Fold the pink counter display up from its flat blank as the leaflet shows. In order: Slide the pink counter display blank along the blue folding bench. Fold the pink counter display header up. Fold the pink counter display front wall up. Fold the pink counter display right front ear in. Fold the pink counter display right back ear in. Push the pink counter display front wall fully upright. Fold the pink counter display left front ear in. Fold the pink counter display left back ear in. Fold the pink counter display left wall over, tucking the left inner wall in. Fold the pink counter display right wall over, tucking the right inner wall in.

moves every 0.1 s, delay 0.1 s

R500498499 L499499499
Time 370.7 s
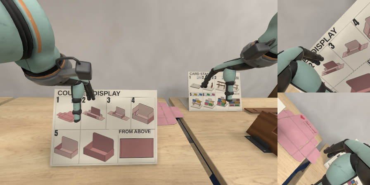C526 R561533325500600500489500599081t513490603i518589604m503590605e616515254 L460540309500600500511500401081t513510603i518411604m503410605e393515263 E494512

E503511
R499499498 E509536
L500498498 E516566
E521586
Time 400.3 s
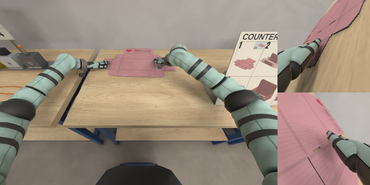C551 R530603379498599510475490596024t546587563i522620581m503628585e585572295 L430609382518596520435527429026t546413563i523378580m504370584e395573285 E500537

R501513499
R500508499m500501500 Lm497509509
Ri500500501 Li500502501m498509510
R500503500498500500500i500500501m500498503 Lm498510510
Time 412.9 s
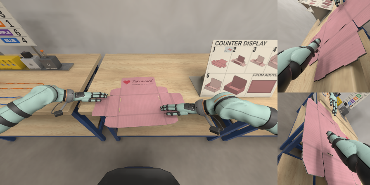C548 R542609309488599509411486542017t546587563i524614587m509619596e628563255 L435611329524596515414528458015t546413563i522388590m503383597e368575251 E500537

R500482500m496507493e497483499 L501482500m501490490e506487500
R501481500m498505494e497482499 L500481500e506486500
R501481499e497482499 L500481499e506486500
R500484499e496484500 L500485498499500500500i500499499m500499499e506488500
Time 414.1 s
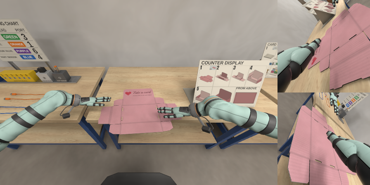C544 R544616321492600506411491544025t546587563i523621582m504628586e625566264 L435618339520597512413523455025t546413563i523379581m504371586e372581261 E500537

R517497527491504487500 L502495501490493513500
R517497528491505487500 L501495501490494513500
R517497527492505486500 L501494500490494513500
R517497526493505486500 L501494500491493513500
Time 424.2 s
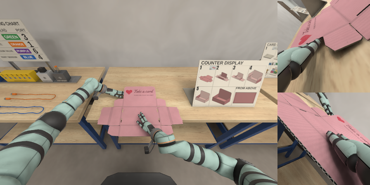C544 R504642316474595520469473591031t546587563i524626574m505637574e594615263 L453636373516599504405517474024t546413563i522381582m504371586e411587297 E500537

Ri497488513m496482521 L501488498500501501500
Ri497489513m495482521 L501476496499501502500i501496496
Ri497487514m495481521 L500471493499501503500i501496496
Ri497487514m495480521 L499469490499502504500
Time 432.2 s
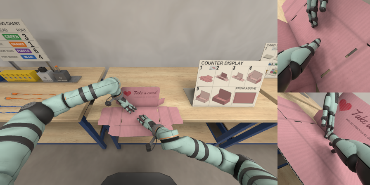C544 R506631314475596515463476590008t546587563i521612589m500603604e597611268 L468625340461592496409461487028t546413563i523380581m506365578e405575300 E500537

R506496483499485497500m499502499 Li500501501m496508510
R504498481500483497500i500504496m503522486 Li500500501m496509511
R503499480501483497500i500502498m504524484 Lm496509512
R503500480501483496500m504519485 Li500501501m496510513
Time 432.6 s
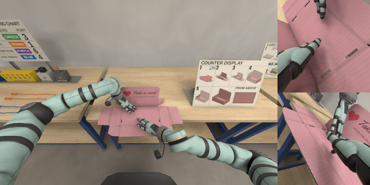C544 R507630305477597511442477578020t546587563i522620582m501619595e604604269 L468625340461592496409461487027t546413563i523380581m505366579e405575300 E500537

R503499480501483496500m502509491 Li499500500m495511513
R503500480501483496500m501504495 Lm495512513
R503500480502483496500 Li500499499m495512513
R502499481502482497500 Lm495513514
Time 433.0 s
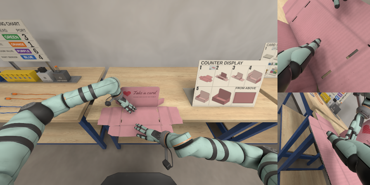C544 R508630296481598509423479560024t546587563i522621582m503628586e608598271 L468625340462592496409461487027t546413563i522380581m505367580e405575300 E500537

R502500480501483497500 Lm495516516
R502502480501484496500
R501505481501486497500 Lm495517516
R501513483501492498500 Lm495517517
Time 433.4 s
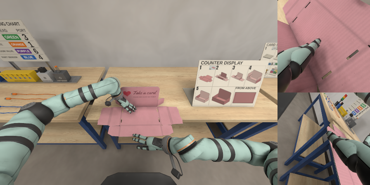C544 R508632287483598507410482539025t546587563i522621582m504628586e611593272 L469625340462592496409462487026t546413563i522379581m504368581e405575300 E500537

R501522485 Lm495518517
R500528492e499512487
R500529500499500500500e498509491 Lm495518517
R501519502e499506495 Lm496519518
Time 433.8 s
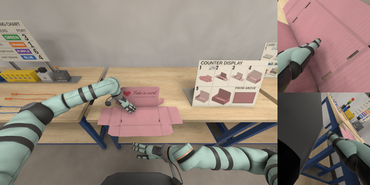C544 R508642283484598507409483537025t546587563i522621582m504628586e610597268 L469625340462592496408462487026t546413563i522379581m504368581e405576300 E500537

hold
Lm496520518
Lm496520519
Lm496519518
hold
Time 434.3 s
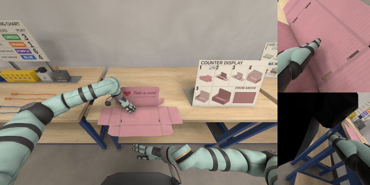C544 R509645283484599506409483537025t546587563i522621582m504628586e610598267 L469625340462593496408462487026t546413563i522379581m504369582e404575300 E500537

R499500502 Lm496521519
R499500503 Lm496522519
R500499502 Lm496523520
hold
Lm496524520
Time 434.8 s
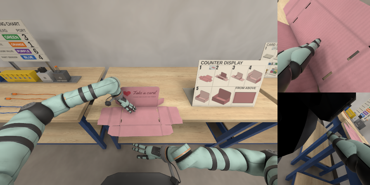C544 R508645284484599506409483537025t546587563i522621582m504628586e610598267 L469625340462593496408462487026t546413563i522379581m504369583e404575300 E500537

Lm496524520
R500501508 Lm496525520
R501503522500499501500
R502502529 Lm496525521
R501499527 Lm497526520
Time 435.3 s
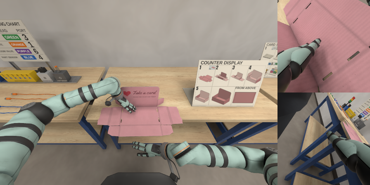C544 R509646290483598506408482536025t546587563i522621582m504628586e609595272 L469625340462593496408462487026t546413563i522379581m503370584e404575300 E500537

R500493518 Lm497526520
R499485508m500500501
R500477503500502498500m498500500 Lm497526520
R502473500498504496500m497501499 Lm497526520
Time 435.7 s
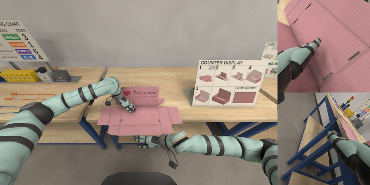C544 R509642295484598507408482536024t546587563i522621582m506628587e609591276 L469624340463593497408463487025t546413563i522379581m503370585e404575300 E500537

R502470499496507494500
R501468501495510492500m497503497 Lm497527520
R500469505495511490500m497503496 Lm497527521
R499472509494512490500m497502497
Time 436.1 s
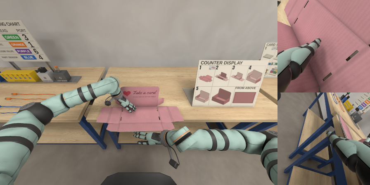C544 R510630295495600503412494547024t546587563i522621582m505628587e606585284 L469624341464593497408464487026t546413563i522379581m502370584e404575300 E500537

R497475512493512490500m496502497 Lm498528521
R494479516493512491500m496503496 Li501501501m499529522
R493482519492512491500m496503496
R492486520492512491500 Li501501502m499529522
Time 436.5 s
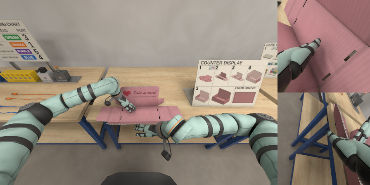C544 R509620299509599493421512561024t546587563i522621582m504628587e596576297 L469624341464593497408464486026t546413563i522379581m502370584e404576300 E500537

R491489521492512491500 Lm499530522
R491493522492512492500m494507493 Lm500530522
R492497522494511493500m490508492 Li500500499
R494500520496509495500m488513487 Li500499498m502529521
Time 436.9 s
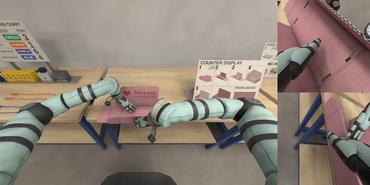C544 R506617305520596478434529569021t546587563i522621582m511620593e586568305 L469624341463593497408463486024t546413563i523380582m497372586e404575300 E500537

R497504515498507497500m488512487 Lm504528520
R499506512m488510489 Li500499499m504528520
R500507509500502500500m489508489 Li500498498m505528520
R501507508m488509488 Lm506528520
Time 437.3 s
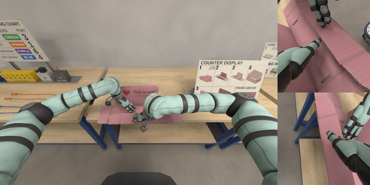C543 R504618310521594474439533572023t546587563i522621582m507626588e584568306 L469624341463593497408463486024t546413563i523380583m497372586e404575300 E500537

Rm488509487 Li500498498m508527519
Rm487509487 Li500499498m509527519
R499505508 Lm510526519
Rm486509486 Lm511526519
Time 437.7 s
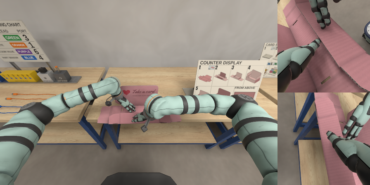C543 R504619310520595476438532572024t546587563i522621582m507627588e584569306 L469624341462593497409462485024t546413563i523379581m496373587e404575301 E500537

Li500499499
R499502507m485509485 Lm512525518
R497496506497501497500 Lm513525518
R498491504496499496500m484509485 Li500499498m513525518
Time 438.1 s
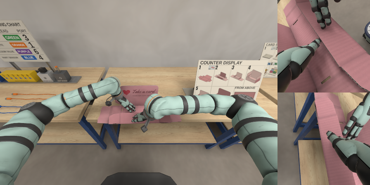C543 R504618310520595476438532571025t546587563i522621582m505629585e584569305 L469624341462593497409462485024t546413563i523379581m497373587e404575301 E500537

R502490497497496497500m488506488 Lm513525518
R508491490499493498500m490504490 Lm513525518
R512493485499491499500m495502494 Li500499499m512525518
R516496483499489499500i500501499m506496507
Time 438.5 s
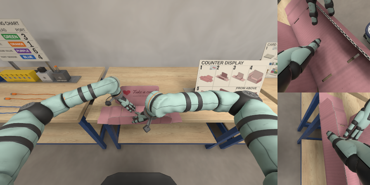C544 R506614306525594476432535565029t546587563i523620582m489636572e585565304 L469624340463593496408463484024t546413563i522380583m503372586e404575299 E500537

R521501482499488499500m511495511 Lm512525518
R528504484499487499500m511496509 Li500498498
R540502489498486497500i500501499m508498503
R550501493497486495500
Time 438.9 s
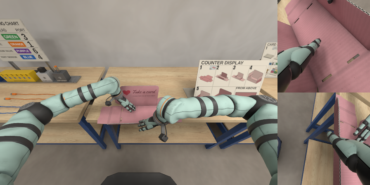C544 R517615300530593480422536550027t546587563i523621581m499631583e595565300 L469624340463593496409463484025t546413563i523379581m503372586e404575299 E500537

R552502497496488494500m504498502e539493469 Lm512525518
R552503499497489495500m504499502e536494465
R551503501498489496500m504499501
R543502501499490497500
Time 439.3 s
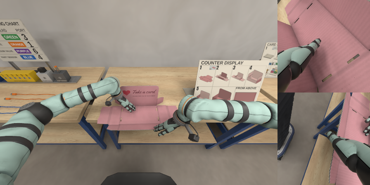C544 R543616299540590484416543532026t546587563i523622580m504630584e616561281 L469625341463593496409463483025t546413563i522379581m503372586e404575299 E500537

R523501500m502499501 Lm513525518
R506500500499498498500m501498501
hold
Rm501496503 Lm513524518
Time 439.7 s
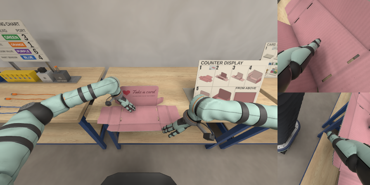C544 R549616299542590486415545527026t546587563i523622580m505630583e619559277 L469625341463593496409463483025t546413563i522379581m503371586e404575299 E500537

R499499497500500500500m501495504
R497496491501501502500m501495505
R493496486502501504500m501497503 Lm512525518
R487503485502500507500m500498502 Lm512524518
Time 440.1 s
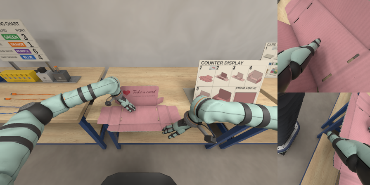C544 R548616297540591487414542529024t546587563i523622580m505626587e620559276 L469625341463593496409463483025t546413563i522379581m504371586e404575299 E500537

R481509485503500509500m499500501e500535492
R477513487503500510500m499501500e491586479 Lm512524517
R477515491504501511500m499501500e469626460
R478517494504502512500m499501499e445627444
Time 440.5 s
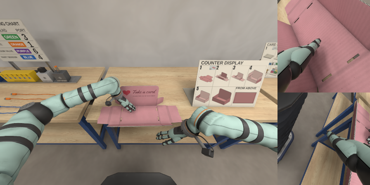C544 R537621291524597491408526531024t546587563i523622580m504627587e615592266 L469624341463593496409463483025t546413563i522379581m504371586e404575299 E500537

R475520496505503512500m499502499e438595443
R468524498506503513500m500502499e444561448 Lm512524517
R464525502506502514500m500501499e450542454
R463523506507501514500
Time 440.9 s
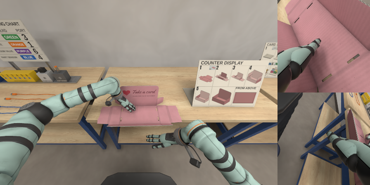C544 R526630290506600496407507535026t546587563i523622580m504629586e596619248 L469625341463593496409463483025t546413563i522379581m504371586e404575299 E500537

R465519509507502513500
R469514511506502511500
R479508508504501507500
R491503504
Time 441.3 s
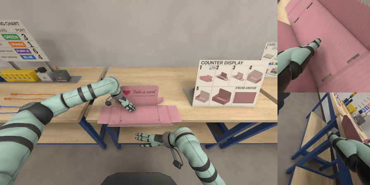C544 R512637294489599504408488538025t546587563i523622580m504628586e579628235 L469624341463593496409463483025t546413563i522379581m504371585e404575299 E500537

hold
hold
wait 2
R499499499
Lm511525518
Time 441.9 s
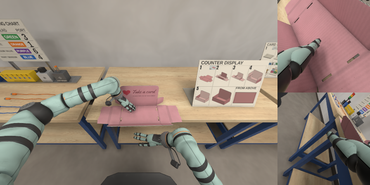C544 R510638294488599505408487538025t546587563i523622580m504628586e577629234 L469624341463593496409463483025t546413563i522379581m504371585e404575299 E500537

R500499499
hold
hold
R500486506498505496500e493501517
R499473511496510492500e489499536 L497512494
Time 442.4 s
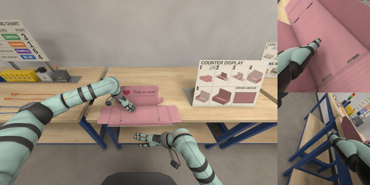C544 R510636295490599504409489541025t546587563i523622580m504628586e576629236 L469624341463593496409463483025t546413563i522379581m504371585e404575299 E500537

R498471511495511491500e489496544
R497475509495510491500e489494543 L496513494
R496479508495510491500 Lm512525519
R495482508494510492500 L497512494m512525519
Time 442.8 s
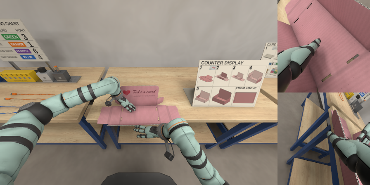C544 R510626299502600498415503553025t546587563i523622580m504628586e573628250 L469625340463593496409463483025t546413563i522379581m503371585e404575299 E500537

R494485510494509492500 L497512494
R494486511494509492500e500479545 L497512494
R494489511494510493500m498502498e508472547 L497512494
R494491512494510494500m497503497e511468545 L497512493
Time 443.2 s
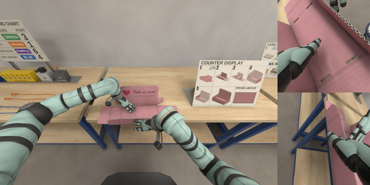C544 R507620303515598487426520564024t546587563i523622580m507626589e571618274 L469625340463593496409463483025t546413563i522379581m502371585e404575299 E500537

R494494512494509494500m496504496e509467540 Lm514526519
R495495511495509495500m496505495e506470532
R497497508497506498500m495505495e503482517 Lm516526519
Rm494505494e502495505 Lm516527519
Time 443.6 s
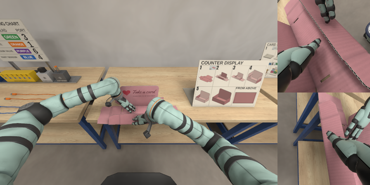C544 R505618307521596479435530570025t546587563i523622580m507627588e574607286 L469625340463593496409463483025t546413563i522379581m501370585e404575299 E500537

L497512494
R501500500m493503496 Lm517527519
R500500501499501500500m493503496 Lm517527519
R498500502497504498500
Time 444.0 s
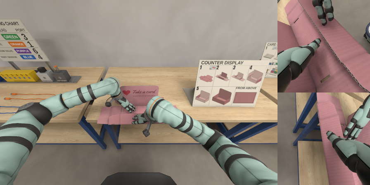C544 R505618307520596479435530570026t546587563i523622580m505629585e574605288 L469624339463593496409463482025t546413563i522379581m501371585e404575299 E500537

R496501504496506497500 Lm518528519
R497502505497505498500
R499504506
R500505505 Lm519528519
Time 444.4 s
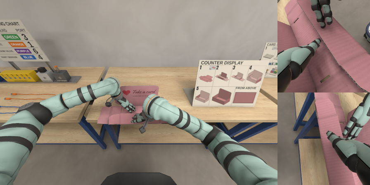C544 R504618309521594475440533573025t546587563i523622580m505628586e573603291 L469624340462593496409462482025t546413563i522379581m501371585e404575299 E500537

hold
Rm493503495
Lm520529519
Rm492504495
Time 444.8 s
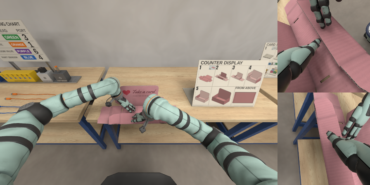C544 R504618309521595476439532573025t546587563i523622580m505628586e573604291 L469624340463593496409462482025t546413563i522379581m502371585e404575300 E500537

R501500499496500498500m492503497
R502496495496498497500
R504494492497495497500m492503495 Lm520529518
R507494489498493499500m494503496
